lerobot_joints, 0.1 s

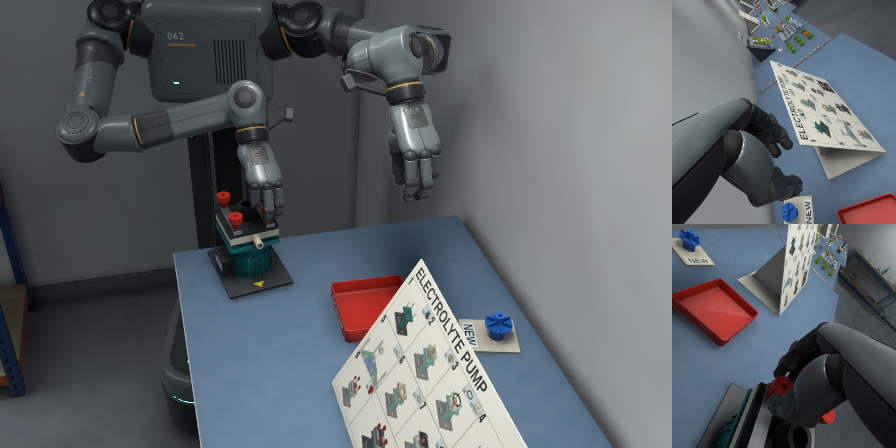R joints 61 17 -69 113 29 -95 77, 452 152 178, -1 -1 -100, 95 31 -1, 19, tips 16 28 123, 25 63 124, 6 63 125, -13 40 60. L joints 61 78 -40 95 65 -83 48, 655 400 366, -1 1 -100, -94 -34 1, 33, tips 16 -22 124, 26 -72 125, 6 -72 125, -13 -41 67. Torso joints 682. Base. Camera 1760 263 1066, -82 1 -58, 0 100 2
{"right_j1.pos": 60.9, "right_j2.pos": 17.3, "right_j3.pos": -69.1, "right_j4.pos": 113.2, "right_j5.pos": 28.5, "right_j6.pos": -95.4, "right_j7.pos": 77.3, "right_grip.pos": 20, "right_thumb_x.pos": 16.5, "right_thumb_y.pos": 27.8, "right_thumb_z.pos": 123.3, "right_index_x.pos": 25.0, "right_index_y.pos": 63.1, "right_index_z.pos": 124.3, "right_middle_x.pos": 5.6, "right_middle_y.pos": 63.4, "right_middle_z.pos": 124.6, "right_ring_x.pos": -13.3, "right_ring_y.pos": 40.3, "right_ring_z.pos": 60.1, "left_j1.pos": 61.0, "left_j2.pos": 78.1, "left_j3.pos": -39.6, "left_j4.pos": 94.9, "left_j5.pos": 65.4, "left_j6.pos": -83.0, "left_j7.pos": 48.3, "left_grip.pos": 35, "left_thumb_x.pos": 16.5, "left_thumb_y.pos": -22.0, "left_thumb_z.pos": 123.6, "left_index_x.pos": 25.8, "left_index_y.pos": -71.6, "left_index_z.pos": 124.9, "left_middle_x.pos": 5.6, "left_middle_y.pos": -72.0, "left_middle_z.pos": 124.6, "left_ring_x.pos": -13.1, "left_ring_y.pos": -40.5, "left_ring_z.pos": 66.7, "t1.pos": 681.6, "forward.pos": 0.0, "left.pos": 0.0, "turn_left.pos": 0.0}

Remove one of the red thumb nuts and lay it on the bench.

{"right_j1.pos": 60.6, "right_j2.pos": 25.0, "right_j3.pos": -67.4, "right_j4.pos": 116.3, "right_j5.pos": 38.0, "right_j6.pos": -78.2, "right_j7.pos": 54.3, "right_grip.pos": 4, "right_thumb_x.pos": 18.0, "right_thumb_y.pos": 43.8, "right_thumb_z.pos": 118.8, "right_index_x.pos": 24.0, "right_index_y.pos": 54.9, "right_index_z.pos": 121.8, "right_middle_x.pos": 5.6, "right_middle_y.pos": 54.7, "right_middle_z.pos": 121.4, "right_ring_x.pos": -13.2, "right_ring_y.pos": 41.3, "right_ring_z.pos": 57.9, "left_j1.pos": 60.6, "left_j2.pos": 78.3, "left_j3.pos": -39.6, "left_j4.pos": 95.2, "left_j5.pos": 65.3, "left_j6.pos": -82.7, "left_j7.pos": 48.5, "left_grip.pos": 35, "left_thumb_x.pos": 16.5, "left_thumb_y.pos": -21.7, "left_thumb_z.pos": 123.7, "left_index_x.pos": 25.4, "left_index_y.pos": -71.8, "left_index_z.pos": 124.9, "left_middle_x.pos": 5.6, "left_middle_y.pos": -72.2, "left_middle_z.pos": 124.7, "left_ring_x.pos": -13.2, "left_ring_y.pos": -40.5, "left_ring_z.pos": 66.8, "t1.pos": 684.2, "forward.pos": -0.1, "left.pos": 0.0, "turn_left.pos": 0.0}
